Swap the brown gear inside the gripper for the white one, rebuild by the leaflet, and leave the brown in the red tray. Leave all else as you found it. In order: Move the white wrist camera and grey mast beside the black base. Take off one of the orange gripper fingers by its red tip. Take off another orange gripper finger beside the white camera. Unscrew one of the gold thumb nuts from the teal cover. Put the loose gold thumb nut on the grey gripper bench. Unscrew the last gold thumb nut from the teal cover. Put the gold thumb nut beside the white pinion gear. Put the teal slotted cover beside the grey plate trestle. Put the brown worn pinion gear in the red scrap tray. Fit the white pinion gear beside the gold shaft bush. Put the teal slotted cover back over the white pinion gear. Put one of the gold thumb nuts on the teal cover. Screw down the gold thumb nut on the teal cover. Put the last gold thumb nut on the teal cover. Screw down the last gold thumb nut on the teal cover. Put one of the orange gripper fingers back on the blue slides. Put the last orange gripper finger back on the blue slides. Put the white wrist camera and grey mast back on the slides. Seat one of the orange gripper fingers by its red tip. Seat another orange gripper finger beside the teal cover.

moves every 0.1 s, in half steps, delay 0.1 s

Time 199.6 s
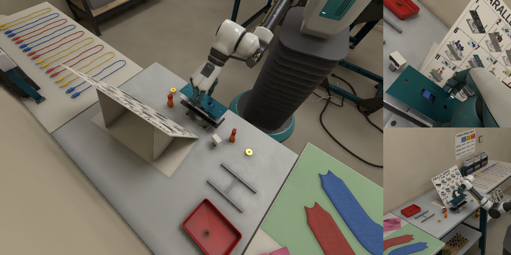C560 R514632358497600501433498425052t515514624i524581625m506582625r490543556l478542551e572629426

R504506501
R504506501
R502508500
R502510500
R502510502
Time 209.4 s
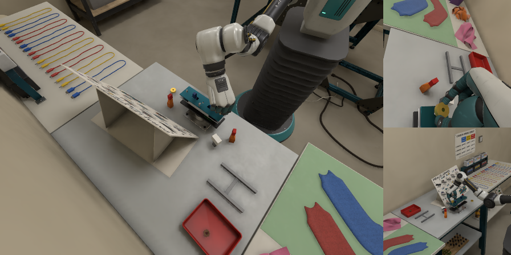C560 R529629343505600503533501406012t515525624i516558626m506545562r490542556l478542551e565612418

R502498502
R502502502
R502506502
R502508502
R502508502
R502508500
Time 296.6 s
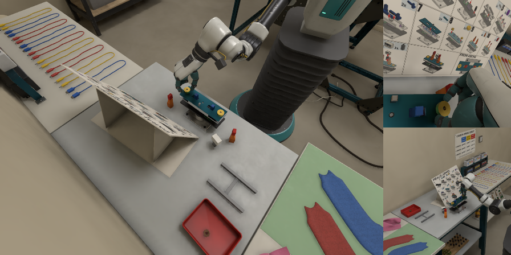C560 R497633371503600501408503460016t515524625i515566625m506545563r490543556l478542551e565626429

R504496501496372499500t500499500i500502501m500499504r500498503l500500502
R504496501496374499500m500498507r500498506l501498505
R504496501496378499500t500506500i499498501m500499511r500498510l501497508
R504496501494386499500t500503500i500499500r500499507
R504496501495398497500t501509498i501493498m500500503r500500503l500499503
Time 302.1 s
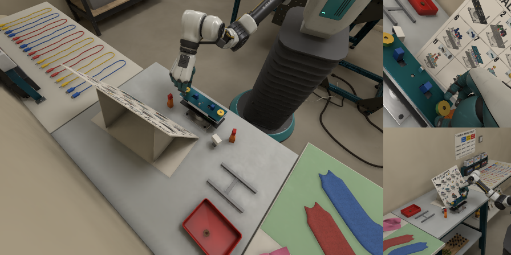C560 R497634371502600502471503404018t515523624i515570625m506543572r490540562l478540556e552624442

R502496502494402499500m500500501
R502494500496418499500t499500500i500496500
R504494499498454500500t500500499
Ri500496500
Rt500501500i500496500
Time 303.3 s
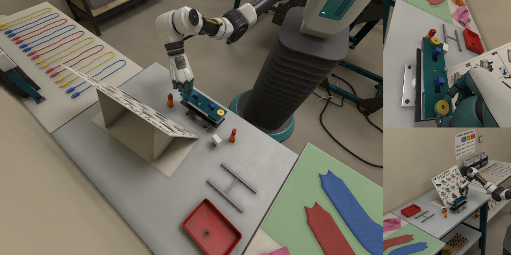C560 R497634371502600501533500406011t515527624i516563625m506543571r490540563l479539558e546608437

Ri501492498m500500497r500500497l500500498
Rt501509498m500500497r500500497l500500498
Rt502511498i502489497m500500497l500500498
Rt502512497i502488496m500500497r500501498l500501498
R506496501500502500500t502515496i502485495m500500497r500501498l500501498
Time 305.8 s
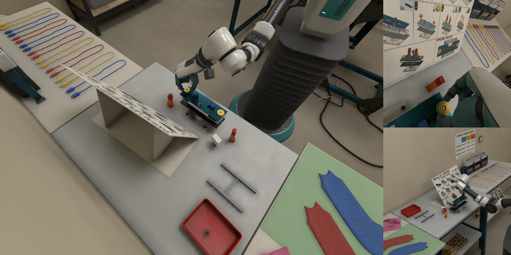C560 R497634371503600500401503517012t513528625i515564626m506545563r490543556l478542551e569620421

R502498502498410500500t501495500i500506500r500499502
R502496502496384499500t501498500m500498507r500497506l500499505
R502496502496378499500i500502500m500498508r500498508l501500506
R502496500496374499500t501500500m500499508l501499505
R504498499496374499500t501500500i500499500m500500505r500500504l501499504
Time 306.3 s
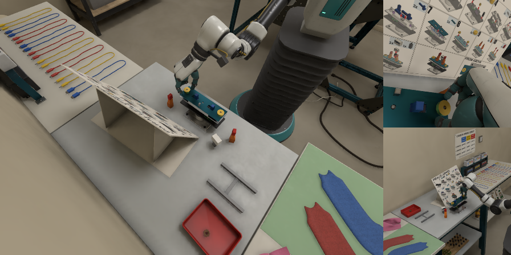C560 R497634371503600501413503451019t514523624i515571626m507543569r490540561l477541555e562627433

R506496501494376499500r500500502
R504496501494376499500t501505500i500494500l501499502
R503496503494384499500t500505500
R502496502495396497500t500505500i500494500
R503496503497418497500t500505500i500494500
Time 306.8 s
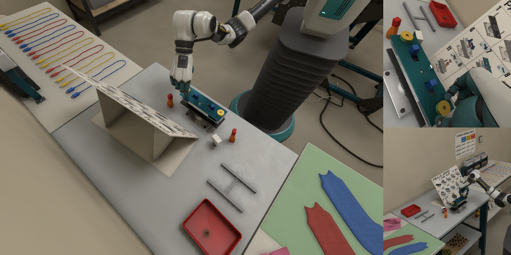C560 R497634371502600501496502400014t515526624i515567626m507543574r490540566l479539559e549618443

R504494501498454500500t500499500i500494500
Rt500503499i500495499
Rt501512497i502488496m500500498r500501498l500500498
R503496505500502500500t501520494i503482493m500500497r500500497
Rt502522493i503480492m500500497l501500497
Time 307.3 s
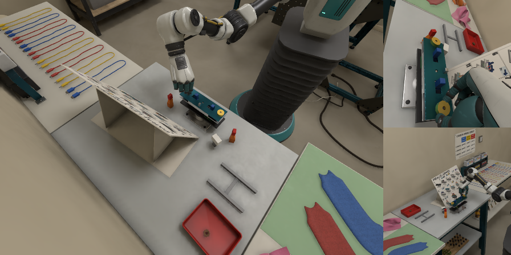C560 R498634371502600501533500406009t515528624i515562626m507543573r490540565l479539559e546609438

R502494502i504480492m500500497r500500497
Rt504520494m500500497r500500497l501501497
Rm500500497
Ri502479492m500500497r500500497l500500498
Rm500500497l500500498
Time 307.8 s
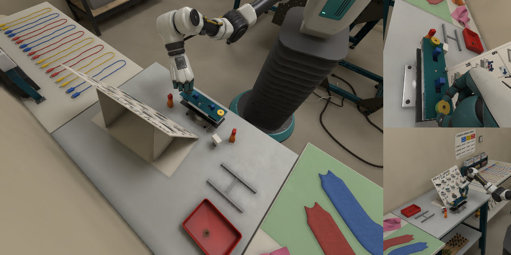C560 R497634371503600501532500405009t514529624i518562626m507543568r490540561l479540555e546609438

R503496503500518500500
R503496503502552500500t504521493m500500497r500501498l500501498
R503496503502580502500
R503496503502578502500
R503496503500560500500m500501499r499501499l500501499
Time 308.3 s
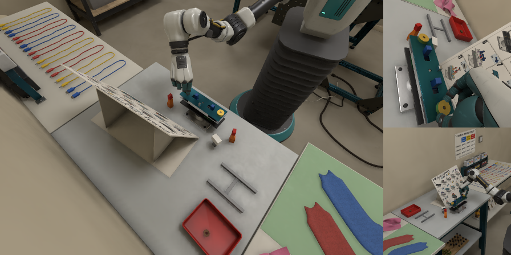C560 R498634371503600501505501400009t514529624i515563626m507544564r490541558l479540552e548617443

R502496500500548500500
R502496500502544500500
R503496503500492500500t506521493i503479492m500501499r500501499
hold
hold
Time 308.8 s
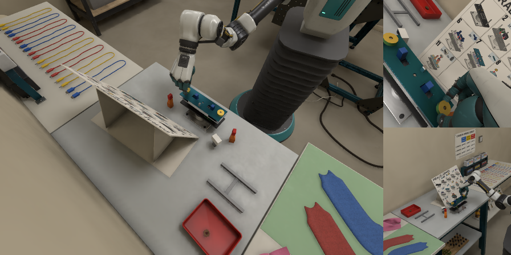C560 R498634371503600501470501405010t513529624i515562626m507545563r490542557l478541551e551623444

R504496501
hold
Rt503515496i503485495
Rt501504499i501496499
R504496501500498500500t500499500i500501500
Rt500497500i499503500
R504492501500500500500t500495500i499506500m500500501r500500501
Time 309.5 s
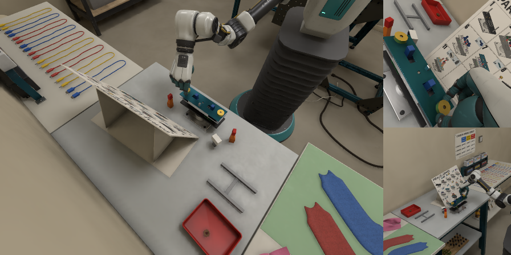C560 R497634371503600500480501402013t515527624i515565626m507545562r490542556l478541551e550622445

R504474501t500490500i500511499m500500502r500498503l500499504
R507458497t500494500i500508499m500498507r500498506l500499503
R515448489i500504500m499500506r500499504l500498506
R526454475m499500506r500500503
R547462455i500499500m500500506r500500502l501499504
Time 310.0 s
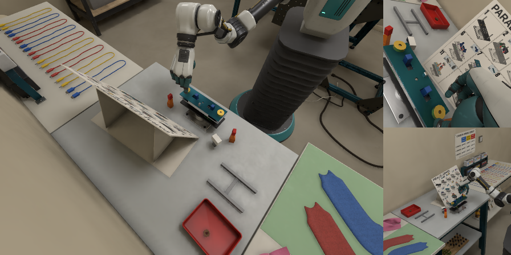C560 R499627370503600500480501402025t515520624i515574625m506544569r490540561l478540556e549619442

R565474437500498502500t500503500i500498500m500499505r500500504l501500503
R583486422t500502500r500500502
R590496415r500500502
R594504416502500502500r500500501
R591510420502498502500
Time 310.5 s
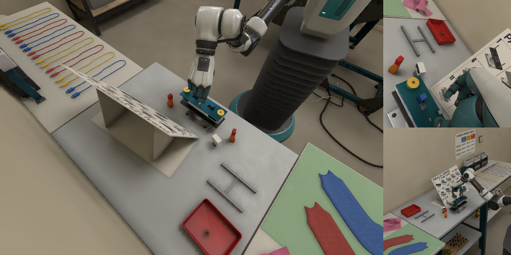C560 R516623353502600500480500402022t515522624i515573626m506543574r490540565l479539560e560619427

R589516421499498504500r500500501
R587524423
R581532428
R571532436
R551530454500498502500
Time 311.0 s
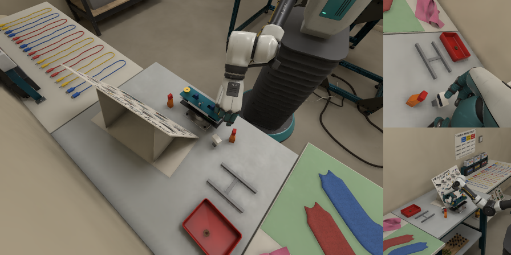C560 R536630334501600500481500402022t515522624i515573626m506543574r490540566l479539560e578620414

R533528470
R515518487
hold
hold
hold
hold
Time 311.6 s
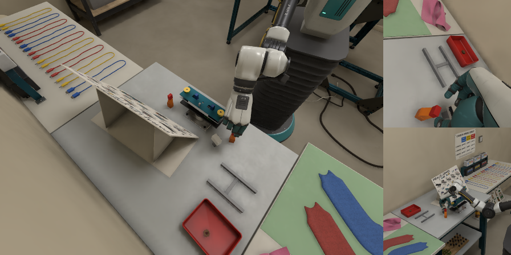C560 R541635329500600500482500402022t515522624i515573626m506543574r490540566l479539560e585620411

hold
R502496500
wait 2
R502498502500502500500t500501500i500498500
R503506503500504500500t500503499i500495499l500500499
R505518505500506500500t501508498i501491498m500500498r500500498l500500498
R505526503t500503500i500496500m500500501r500500499l500500499
R505528503t501506499i501494499m500500499r500500498l500500499
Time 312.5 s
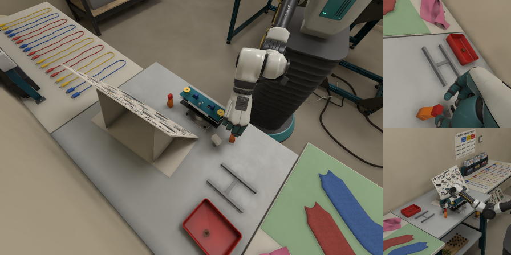C560 R541637329500600500480500402014t515526623i515567624m506543573r490540565l479539559e585621412

R504526501t500496501i500504501m500500501r500500501l500500501
R504520499t500501501i500497501
R502512498t499501501
hold
R502498502t499505500i500493499
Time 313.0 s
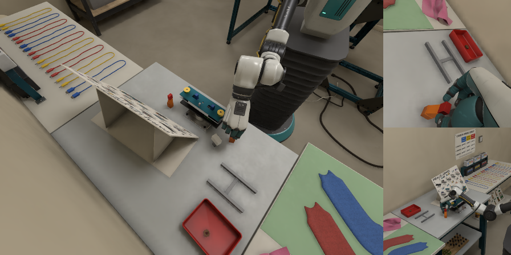C560 R542643329500600500479500402011t515528624i515565626m506543574r490540566l478539559e586624413

Rt500505500i500493499
hold
Rt500502499i500498499
Rt501508498i501493498m500500499r500500499l501500499
Rt501513496i502488496m500500497r500500497l501500497
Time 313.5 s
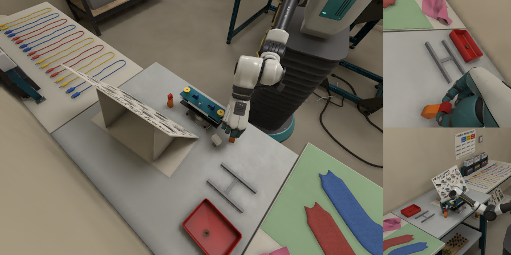C560 R541643329500600500479500402007t515530625i515560625m506543574r490540566l478539559e586624413

Rt501514495i502486495
R502486502t501515495i502486495m500500497r500500497
R502470502500502500500t502514496m500500497r500500497l500500498
R499446504500506500500m500500497l501500498
R499426506500514500500m500500497r500500497l501501498
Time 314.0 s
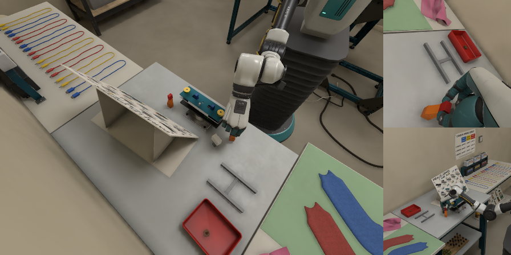C560 R541640329500600500479500402005t515532624i516559625m506544570r490540561l479539556e586624413

R493406513500522500500m500500497r500500497l500501498
R487396524500530500500
R471396537500536500500m500500497r500501498l500500498
R459408546502540500500
R444424557502540500500m500500497r500501498l500501498
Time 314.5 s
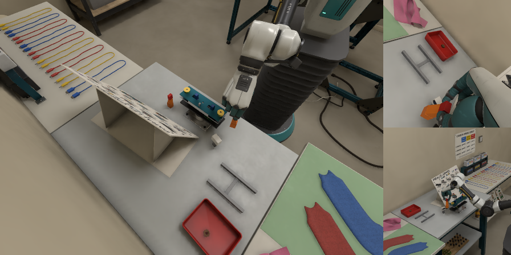C560 R537618334500600500458500409005t515532624i516559625m507544565r490540558l479540553e585616409

R434436565500538500500
R434456567500532500500
R446476560502524500500t501514496m500501499r499502499l500501499
R463496545502516500500
R482510525
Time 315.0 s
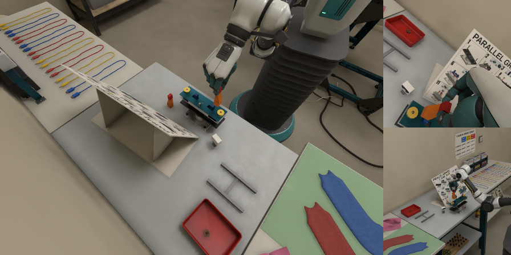C560 R522608349501600500435500424005t515532624i516559625m507544563r490542556l478542551e575613411

R494514511500504500500
R501508504
hold
hold
R502496500
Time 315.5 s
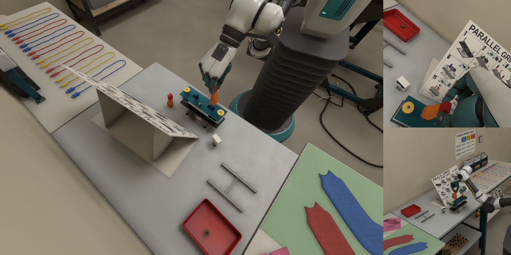C560 R520610351501600500433501426005t515532624i516559625m507545563r490543556l478542551e574615414

hold
R504502501500500502500
R506506501
R508510500
R506508499498500502500
R504510501
R503510503
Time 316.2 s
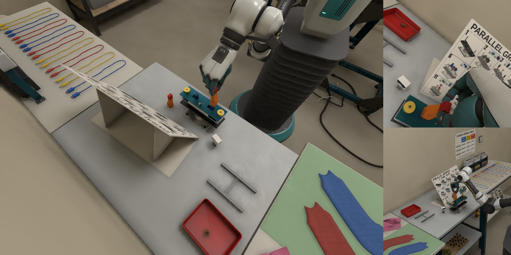C560 R521612351500600500433499426005t515532624i516559625m507545563r490543556l478542551e575617414

R503510503
R504510501
R504510499
R502508498
R502508500
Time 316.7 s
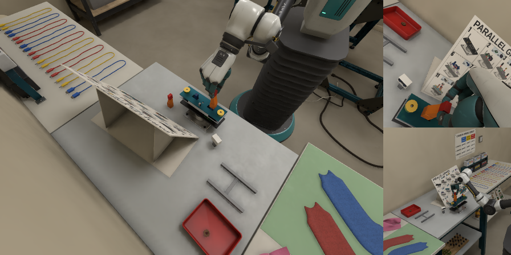C560 R521616351499600499433499426005t515532624i516559625m507545563r490543556l478542551e575620416

R502508502
R503510503
R504508501
hold
hold
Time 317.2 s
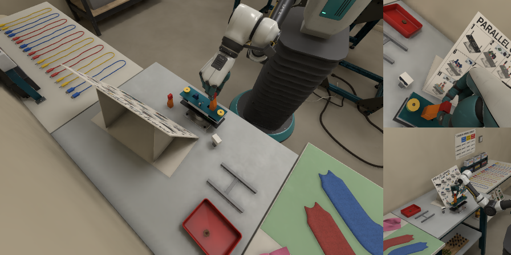C560 R521619351500600499433499426005t515532624i516559625m507545563r490543556l478542551e576621417

hold
R499498504
R495498505
R492498508
R492496508
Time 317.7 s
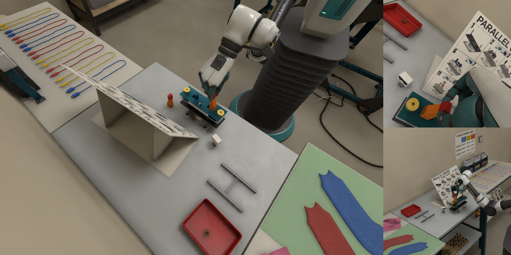C560 R520619351500600499433499426005t515532624i516559625m507545563r490543556l478542551e575621417

hold
Rt502511497i502490497
R502498500t501504499i501496499
Rt500499500i500501500
Rt499497500i499503500
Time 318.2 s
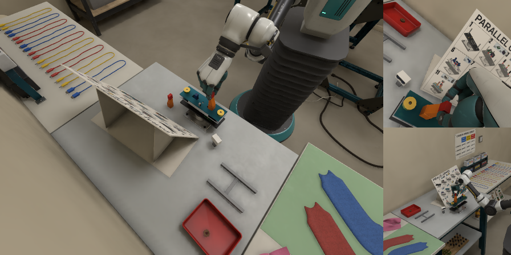C560 R519619352499600499433499426006t515531624i516560625m507545563r490543556l478542551e574621418

R502494500t500495500i499505500
R502478502t500489500i499512500m500499505r500500503l500498504
R502462502t501492500m500499504r500499504l500499503
R499456506t500495500i500507500m500499508r500498507l501498506
R492462508m500500506r500499504
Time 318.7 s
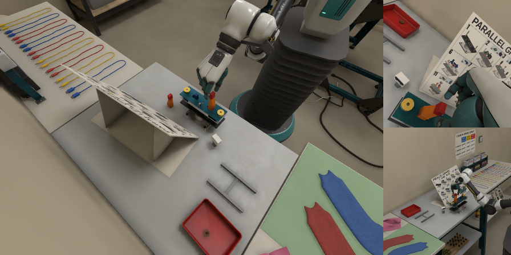C560 R519615352500600499433499426022t515521624i515572626m507544566r490542559l478541554e573620417

R477474513m499500506r500501504l500500503
R461488520r500500502l500500502
R438508529502498500500m500500502r500500502l500500502
R423522534l501499502
R413534542i500499500m500500501r500499501
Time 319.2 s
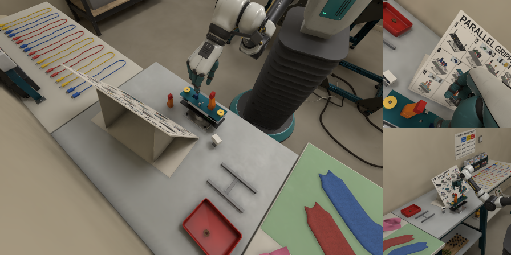C560 R509613357499600500433500425022t515521624i515573626m506543573r490541564l478540558e567616419

R412544546500498500500r500499501
R414552547
R419552542500498500500r500500501
R429550536
R441546528
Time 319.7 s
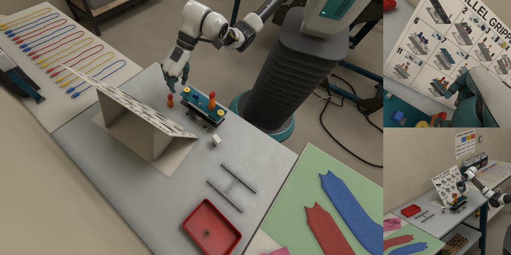C560 R488625367500600501435501424022t515521624i515572626m506543574r490540566l479539559e555616431

R459542520
R475534511
R489520506
hold
hold
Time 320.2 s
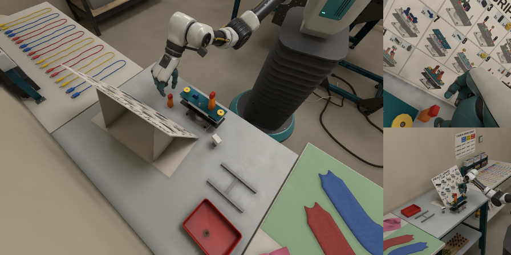C560 R480634370500600500435500424022t515521624i515572626m506543574r490541566l479539559e551616436

hold
R505508503500498500500i500499500
R507520504t500505499i500494499r500500499
R505530503500498500500t500503500i500498500r500499500
R503528503t500505499i500495499
R503528503t500498500i500501500r500500501
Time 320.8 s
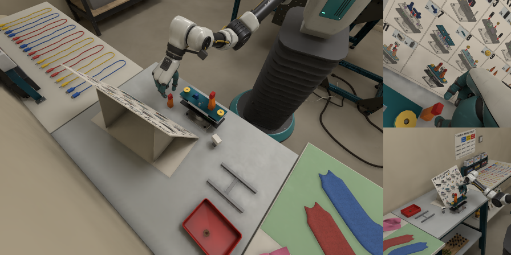C560 R480638370500600500435500424018t515524624i515569625m506543574r490540566l479539559e552618437

R505522503t500503500i500496500
R505512503t500502501
R503504503498498502500
Rt500503500i500496500
R502496502500500500500t500505500i500496500
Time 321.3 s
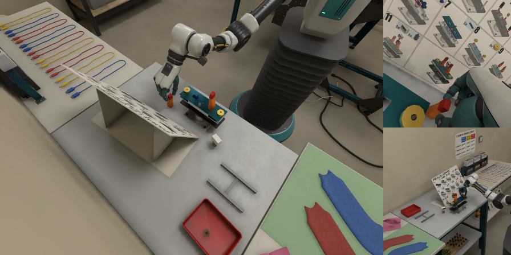C560 R480643371500600500436500423013t515526624i516566625m506543574r490540566l479539559e553621439

Ri500495500
Rt500504500i500495500
Rt500504500i500495500
Rt500502499i500498499
Rt501507498i501493498m500500499r500500498l500500499
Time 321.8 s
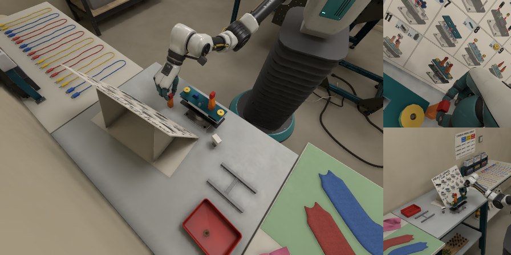C560 R480643371500600500436500423007t515531625i515561626m506543574r490540566l479539559e553621439

R504486501t501512496i502488495m500500497r500500497l500500497
R504472499t501514495i502487495l501500497
R506448501t501514496i502486495m500500497r500500497
R507430504t501514496i502487496m500500497r500500497l501501497
R509414504m500500497
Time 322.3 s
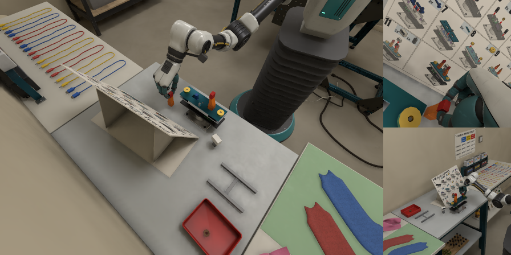C560 R480639371500600500436500423005t515532624i516560625m506544571r490540563l479539557e552619438

R515402499m500500497r500500497
R524396495m500500497r500500497l500500498
R537394490
R550406486m500500497r500501497l500500498
R559422482
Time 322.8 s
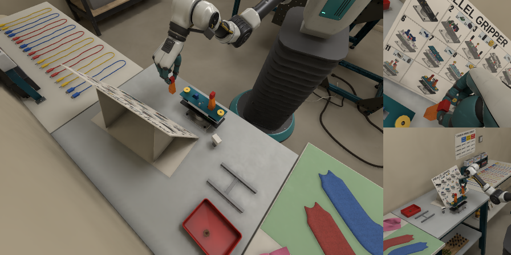C560 R484617370500600500436500423005t515532624i516560625m506544567r490540559l479540553e551611432

R567446482m500500497l500501499
R576466480500502500500
R580488481m500501498r499501499l500501499
R576504480
R559516484
